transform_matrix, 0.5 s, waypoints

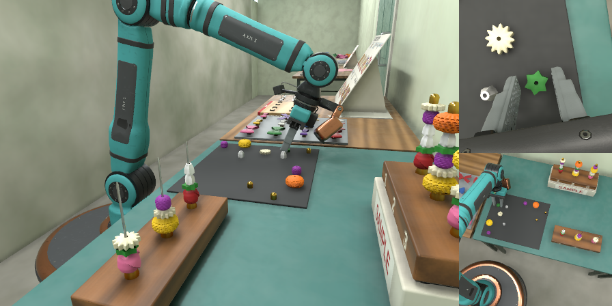R 605 -106 25, -37 6 -93, 16 99 0, 35. Camera 583 -982 301, -15 93 -32, 99 15 -4
matrix: -0.915 0.157 -0.371 0.605 0.146 0.988 0.059 -0.106 0.376 0.000 -0.927 0.025; gripper: 0.035

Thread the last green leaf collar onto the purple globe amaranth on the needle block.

matrix: -0.915 0.157 -0.371 0.604 0.146 0.988 0.059 -0.106 0.376 0.000 -0.927 0.021; gripper: 0.029
